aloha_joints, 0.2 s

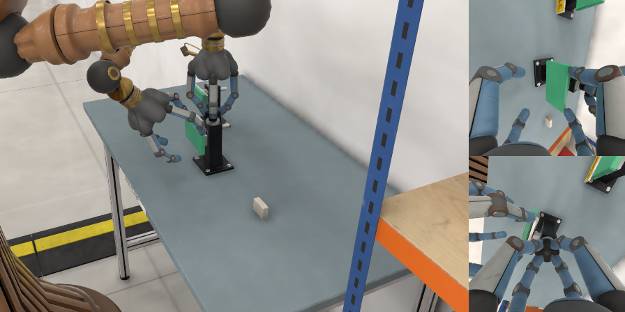R joints 33 102 -103 114 96 -74 102, 595 -71 182, 0 0 -100, 92 -40 0, 22, tips 0 -21 179, 21 0 178, 1 21 179, -21 1 178. L joints 2 96 -121 134 42 -96 5, 497 -72 123, 68 0 -73, 52 71 48, 122, tips 0 71 179, 70 0 179, 0 -70 179, -70 0 179. Torso joints 379. Base. Camera 45 -1270 826, 39 76 -52, 89 -45 2
[0.030, 1.674, -2.103, 2.333, 0.742, -1.683, 0.081, 0.62, 0.000, 0.071, 0.179, 0.070, 0.000, 0.179, 0.000, -0.070, 0.179, -0.070, 0.000, 0.179, 0.584, 1.777, -1.796, 1.987, 1.673, -1.284, 1.777, 0.11, 0.000, -0.021, 0.179, 0.021, 0.000, 0.178, 0.001, 0.021, 0.179, -0.021, 0.001, 0.178, 0.379, 0.000, 0.000, 0.000]

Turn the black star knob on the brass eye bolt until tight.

[0.039, 1.671, -2.100, 2.327, 0.753, -1.664, 0.071, 0.54, 0.000, 0.067, 0.178, 0.071, 0.000, 0.179, 0.000, -0.071, 0.179, -0.064, -0.003, 0.179, 0.586, 1.778, -1.793, 1.985, 1.676, -1.285, 1.897, 0.04, 0.000, 0.003, 0.164, -0.011, 0.001, 0.156, -0.001, -0.012, 0.157, 0.010, -0.002, 0.157, 0.379, 0.000, 0.000, 0.000]
